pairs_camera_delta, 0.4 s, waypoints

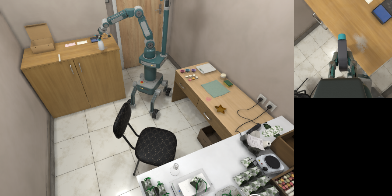R -536 -681 1887, -52 47 71, 27 -70 67, 19. Base. Camera 1249, -1 -70 -72

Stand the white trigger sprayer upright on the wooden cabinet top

position x=-59 y=-54 z=+63 rotation rx=+0.8 ry=+5.2 rz=+6.7 grip=-19 | base forward=+0 left=+0 turn_left=+0.0
